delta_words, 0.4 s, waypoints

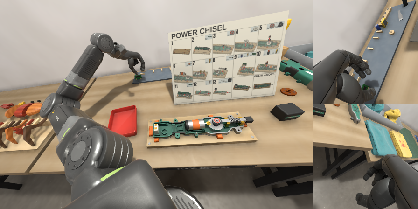R 436 222 -107, 7 100 -6, 67 0 74, 18, tips 15 24 124, 15 70 125, 6 43 74, -10 41 66, -22 39 59. L -149 283 563, 7 100 6, -65 9 -75, 28, tips 15 -25 124, 24 -68 125, 6 -69 125, -10 -41 66, -21 -39 59. Base. Head 54 39. Camera 377, -12 71 70, 99 16 0

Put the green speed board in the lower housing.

R right 0 close 1t499500500i500500500m500501500r500500499l500500499 L left 21 down 13 away 35 tipnear 3 ccw 29 tipleft 2 close 1t500501499i500500500m500500500r500500500l500500500 B500500500
